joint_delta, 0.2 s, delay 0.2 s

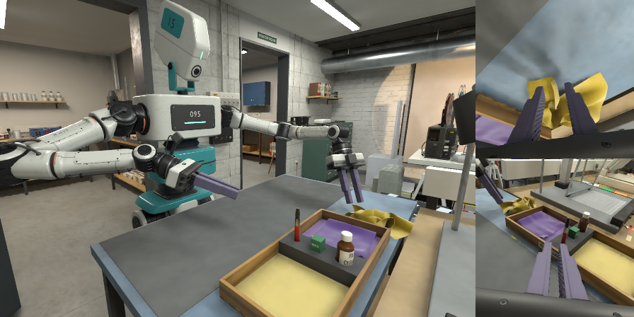R joints 37 70 -57 138 -165 33 55, 480 -124 152, 76 55 -34, 59 -81 0, 11. L joints 67 46 -62 69 79 -68 -17, 655 306 52, 39 -26 -88, 56 83 0, 32. Torso joints 375. Base. Camera 892 -532 364, -68 70 -20, 72 70 -1

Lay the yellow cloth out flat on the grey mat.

L491478497467493517486500 B500500500
